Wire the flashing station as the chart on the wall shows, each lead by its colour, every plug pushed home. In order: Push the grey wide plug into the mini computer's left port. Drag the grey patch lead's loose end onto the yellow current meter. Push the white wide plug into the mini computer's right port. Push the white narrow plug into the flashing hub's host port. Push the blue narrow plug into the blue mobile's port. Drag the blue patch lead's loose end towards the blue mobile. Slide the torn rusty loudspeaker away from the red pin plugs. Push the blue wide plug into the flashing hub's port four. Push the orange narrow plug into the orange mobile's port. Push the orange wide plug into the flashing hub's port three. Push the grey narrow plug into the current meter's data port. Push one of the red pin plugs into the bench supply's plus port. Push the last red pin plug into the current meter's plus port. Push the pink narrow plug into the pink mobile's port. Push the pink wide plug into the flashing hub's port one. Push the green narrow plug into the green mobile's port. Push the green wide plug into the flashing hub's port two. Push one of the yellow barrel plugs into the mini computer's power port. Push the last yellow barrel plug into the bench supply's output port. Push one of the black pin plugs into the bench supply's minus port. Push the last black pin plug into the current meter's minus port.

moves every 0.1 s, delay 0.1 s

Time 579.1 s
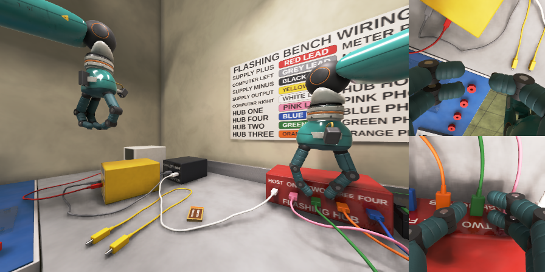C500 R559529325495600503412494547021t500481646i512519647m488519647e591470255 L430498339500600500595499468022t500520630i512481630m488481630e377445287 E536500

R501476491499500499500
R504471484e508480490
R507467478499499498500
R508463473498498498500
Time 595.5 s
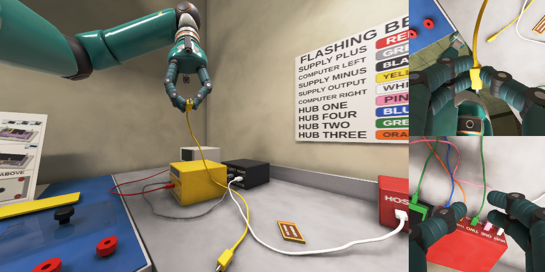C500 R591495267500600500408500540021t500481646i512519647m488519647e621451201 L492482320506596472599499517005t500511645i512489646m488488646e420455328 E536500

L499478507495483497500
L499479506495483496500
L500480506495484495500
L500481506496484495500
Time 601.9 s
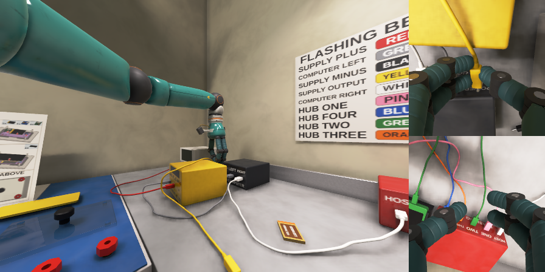C500 R591495267500600500408500540021t500481646i512519647m488519647e621451201 L513526382503600495454506589004t500510644i512489646m488488646e455469336 E536500

L500500500
hold
hold
hold
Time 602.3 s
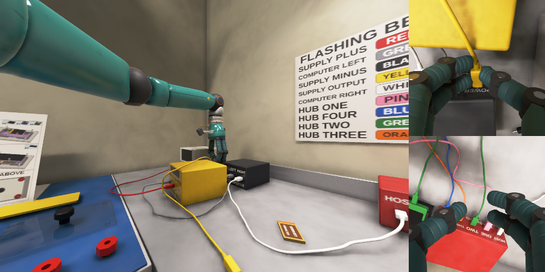C500 R591495267500600500408500540021t500481646i512519647m488519647e621451201 L513526382502600495454506589003t500509644i512490646m488489646e454469336 E536500

hold
hold
hold
hold
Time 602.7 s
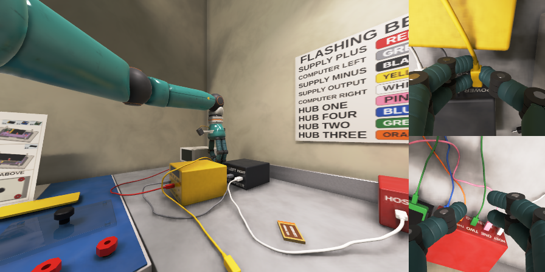C500 R591495267500600500408500540021t500481646i512519647m488519647e621451201 L513526382502600495454506589003t500509644i512490646m488489646e454469336 E536500

hold
hold
hold
hold
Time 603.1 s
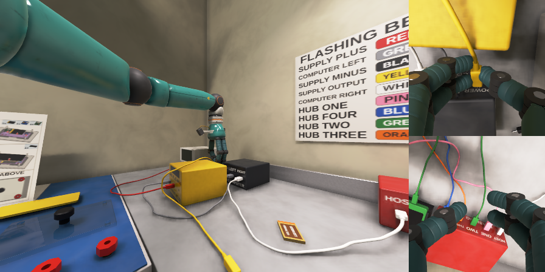C500 R591495267500600500408500540021t500481646i512519647m488519647e621451201 L513526382502600495454506589003t500509644i512490646m488489646e454469336 E536500

hold
hold
hold
hold
hold
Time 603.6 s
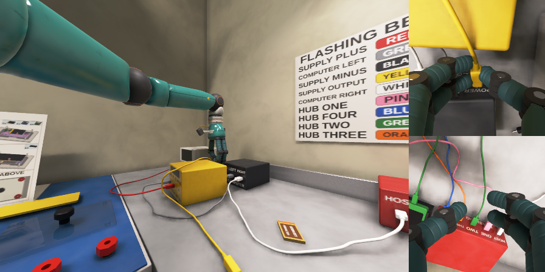C500 R591495267500600500408500540021t500481646i512519647m488519647e621451201 L513526382502600495454506589003t500509644i512490646m488489646e454469336 E536500

hold
hold
hold
hold
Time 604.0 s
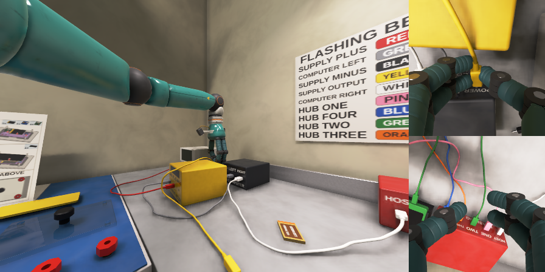C500 R591495267500600500408500540021t500481646i512519647m488519647e621451201 L513526382502600495454506589003t500509644i512490646m488489646e454469336 E536500

hold
hold
hold
hold
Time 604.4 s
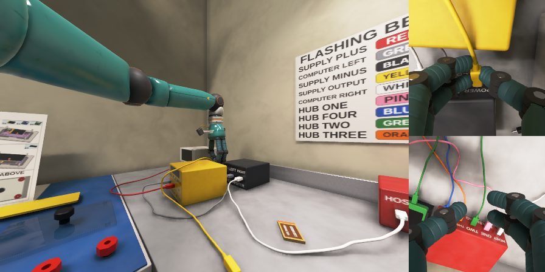C500 R591495267500600500408500540021t500481646i512519647m488519647e621451201 L513526382502600495454506589003t500509644i512490646m488489646e454469336 E536500

hold
hold
hold
hold
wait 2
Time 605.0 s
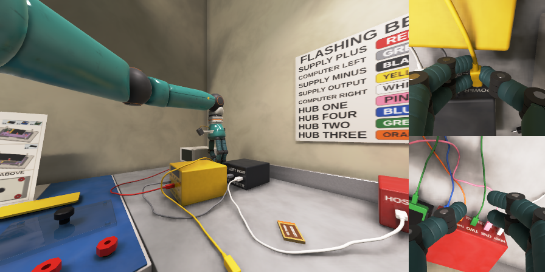C500 R591495267500600500408500540021t500481646i512519647m488519647e621451201 L513526382502600495454506589003t500509644i512490646m488489646e454469336 E536500

hold
hold
hold
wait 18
L500493500
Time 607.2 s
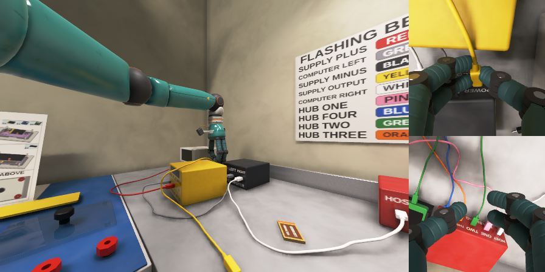C500 R591495267500600500408500540021t500481646i512519647m488519647e621451201 L513526382503600495454506589003t500509644i512490646m488489646e454469336 E536500

L501485500
L501477499
L501473499
L502473497
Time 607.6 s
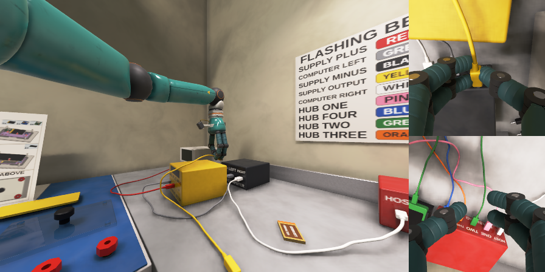C500 R591495267500600500408500540021t500481646i512519647m488519647e621451201 L513519381503600495454506589003t500509644i512489646m488489646e455467336 E536500

L507476494
L515482484501502501500
L522490475502503501500
L526493472502503501500
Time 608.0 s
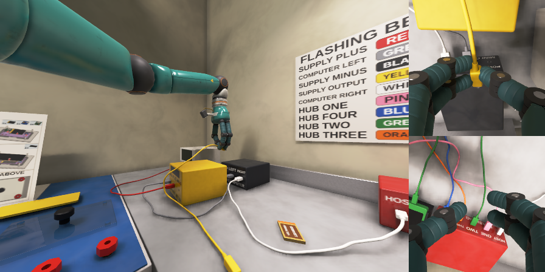C500 R591495267500600500408500540021t500481646i512519647m488519647e621451201 L519509375502600497456504590003t500509644i512489646m488489646e457462335 E536500

L526494471502502501500e510492498
L525496470502502501500
L524498470502501501500
L523506472501499500500
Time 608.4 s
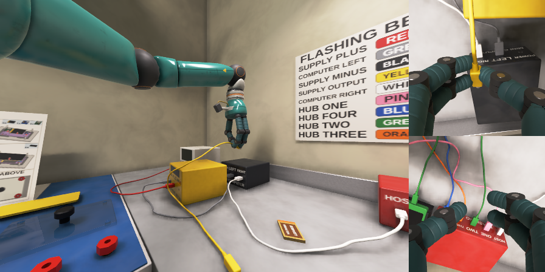C500 R591495267500600500408500540021t500481646i512519647m488519647e621451201 L530507362500600500458500591003t500509644i512490646m488489646e461459334 E536500

L521517474500496500500
L520524476499494500500
L520525478499493500500
L520525477500493500500
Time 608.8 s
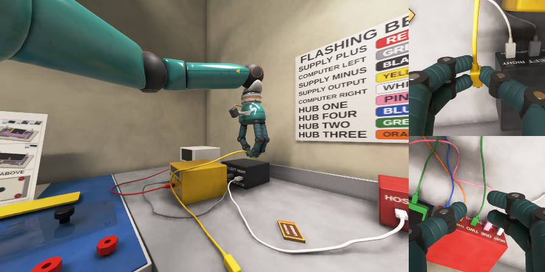C500 R591495267500600500408500540021t500481646i512519647m488519647e621451201 L538515352500600500452500588003t500509644i512490646m488489646e465461334 E536500

L520525477500494500500
L515525482500495499500
L510526488
L504526494500499500500
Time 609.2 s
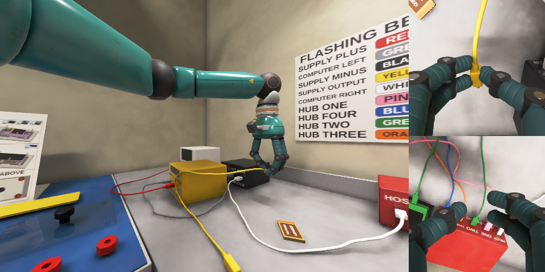C500 R591495267500600500408500540021t500481646i512519647m488519647e621451201 L546527343500600500445500583003t500509644i512490646m488489646e472468334 E536500

L501525497
L500525500
L500523501
L500518501
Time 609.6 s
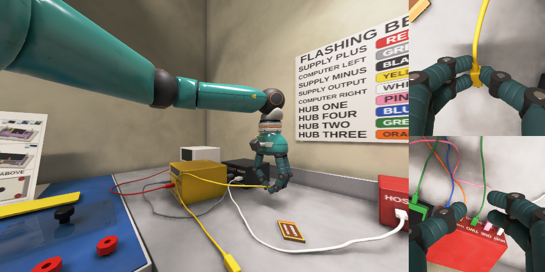C500 R591495267500600500408500540021t500481646i512519647m488519647e621451201 L547538343500600500445500583003t500509644i512490646m488489646e472473334 E536500

L501510501
L501507501
L501506500
L500506500
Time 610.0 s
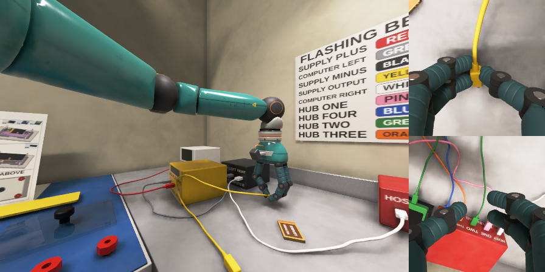C500 R591495267500600500408500540021t500481646i512519647m488519647e621451201 L547542343500600500445500583003t500509644i512490646m488489646e473475334 E536500

L500506500
L500505500
L500504500
hold
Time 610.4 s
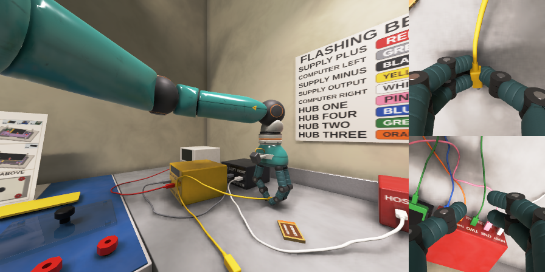C500 R591495267500600500408500540021t500481646i512519647m488519647e622451201 L547544343500600500445500583003t500509644i512489646m488489646e473476334 E536500

L500503500
hold
hold
hold
hold
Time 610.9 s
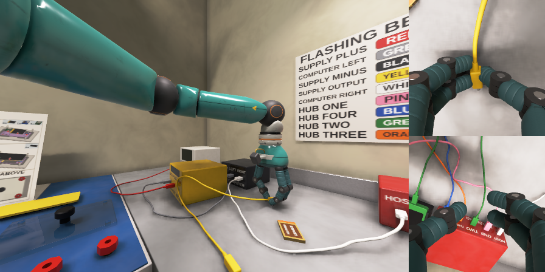C500 R591495267500600500408500540021t500481646i512519647m488519647e622451201 L547544343500600500445500583003t500509644i512489646m488489646e473476334 E536500

Lt500495498i500505498m500505498
Lt500502500i500499500m500499500
Lt500508501i500494500m500494500
Lt500508502i500494501m500494501
Lt500508502i500494501m500494501
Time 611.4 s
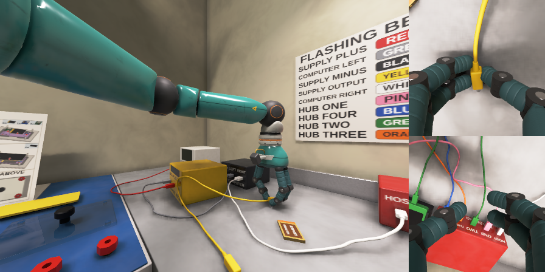C500 R591495267500600500408500540021t500481646i512519647m488519647e622451201 L547544343500600500445500583010t500514645i512487646m488486646e473476334 E536500

Lt500505501i500495501m500497501
Lt500504500m500499500
Lt500503500i500497500
hold
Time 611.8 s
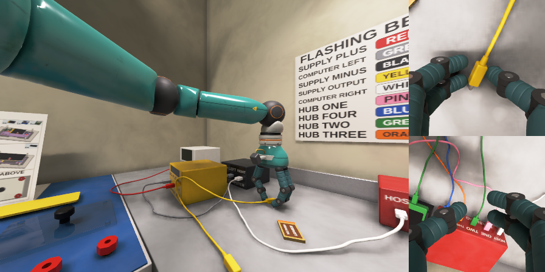C500 R591495267500600500408500540021t500481646i512519647m488519647e621451201 L547544343500600500445500583020t500519645i512483647m488483647e473476334 E536500

Lt500500501m500501500
Lt500497499i500502499m500502499
L500501500500501500500t500493497i500506498m500506498
L499501500500503500500t500491497i500508498m500507498
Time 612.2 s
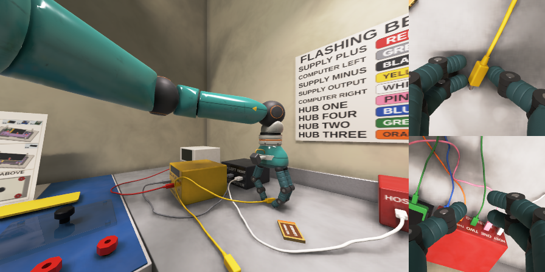C500 R591495267500600500408500540021t500481646i512519647m488519647e621451201 L547544343500600500445500583019t500519645i512482646m488484646e473476334 E536500

L499500500500507500500
L499499501500511500500t500497499m500503499
L499499501500514500500t500499500i500502500m500502500
L499499501500515500500t500500501i500501500m500501500
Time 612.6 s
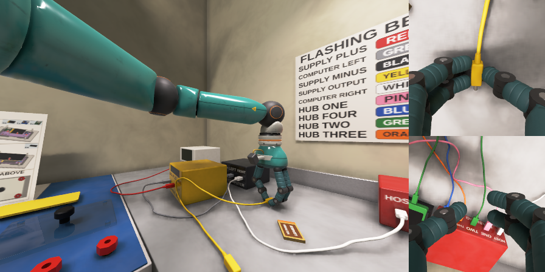C500 R591495267500600500408500540021t500481646i512519647m488519647e621451201 L547544343500600500454500589009t500513643i512487645m488487645e473476334 E536500

L499500500500516500500t500501501i500499501m500500501
L499500501500516500500
L499500501500515500500
L499500500500513500500
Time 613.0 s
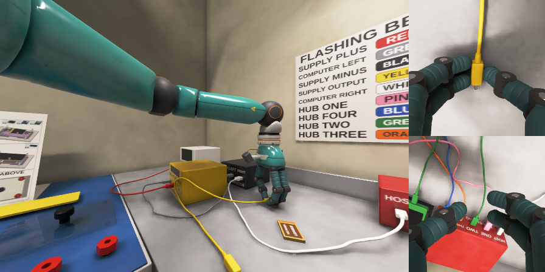C500 R591495267500600500408500540021t500481646i512519647m488519647e621451201 L546544343500600500476500597011t500515645i512487646m488487646e472477334 E536500

L499501500500510500500t500502500i500498500m500498500
L500500500500507500500
Li500498500m500497500
L500500499t500502501i500498501
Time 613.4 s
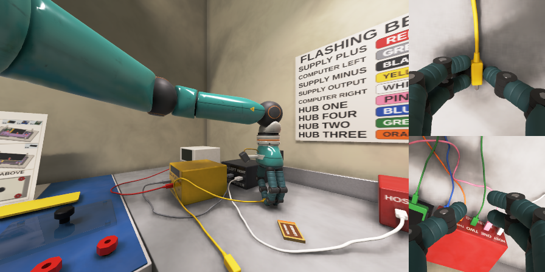C500 R591495267500600500408500540021t500481646i512519647m488519647e621451201 L546544344500600500492500600013t500516645i512485646m488486646e472477334 E536500

Lm500498500
hold
Li500499500
hold
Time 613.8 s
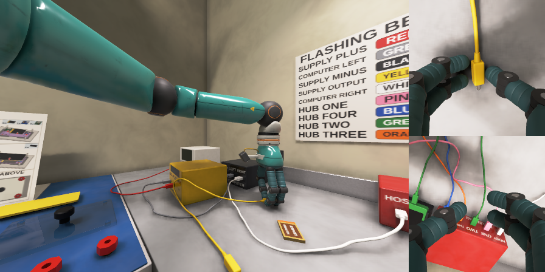C500 R591495267500600500408500540021t500481646i512519647m488519647e621451201 L546544343500600500492500600017t500518645i512484647m488483646e472477334 E536500

hold
L499500501
L498500501
L497500500
L497500499
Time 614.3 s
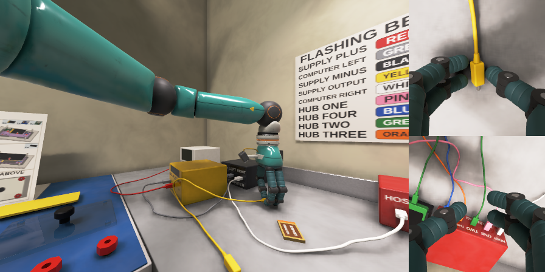C500 R591495267500600500408500540021t500481646i512519647m488519647e621451201 L545544344500600500492500600018t500518645i512483647m488483646e471477334 E536500

hold
hold
hold
L499501500
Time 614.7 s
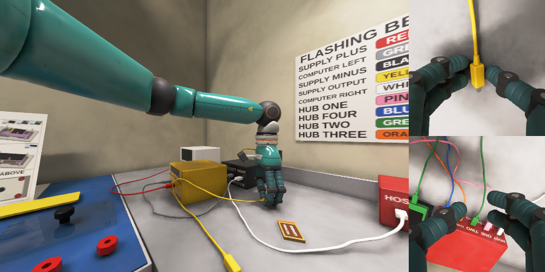C500 R591495267500600500408500540021t500481646i512519647m488519647e621451201 L545544343500600500492500600018t500518645i512483647m488483646e471476334 E536500

L497501500
hold
hold
hold
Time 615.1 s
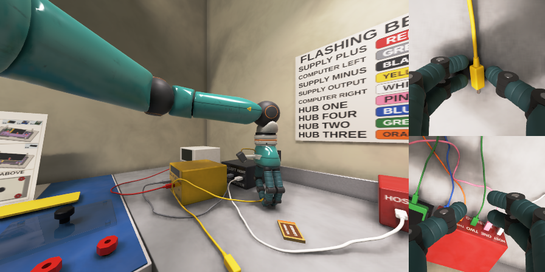C500 R591495267500600500408500540021t500481646i512519647m488519647e621451201 L544544343500600500492500600017t500518645i512483647m488483646e470476334 E536500

Lt500495500i500505500m500505500
hold
Lt500495500
Lt500501500i500500499m500502500
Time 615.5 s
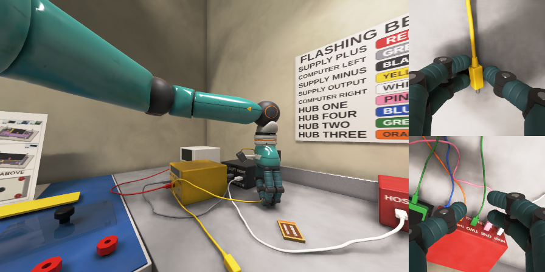C500 R591495267500600500408500540021t500481646i512519647m488519647e621451201 L544544343500600500492500600011t500515646i512486647m488487647e470476334 E536500

Lt500495497i500504498m500504498
Lt500488494i500510496m500509496
Lt500481491i500514494m500514494
L500500500
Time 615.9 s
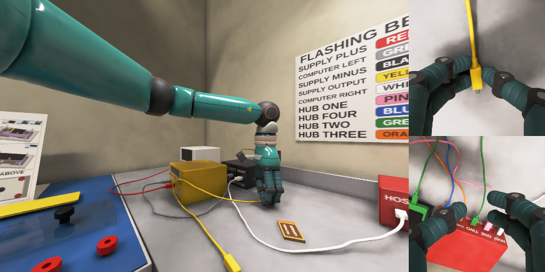C500 R591495267500600500408500540021t500481646i512519647m488519647e621451201 L544544343500600500492500600007t500512644i512488646m488488646e470477334 E536500

Li500513495
hold
hold
L500497500
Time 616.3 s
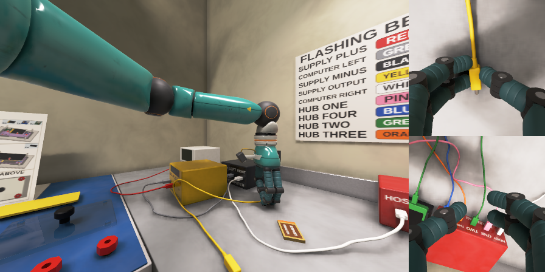C500 R591495267500600500408500540021t500481646i512519647m488519647e621451201 L544544343500600500492500600005t500510643i512488646m488488646e470477334 E536500

L499495499
L500492500
L500491501
L501491501
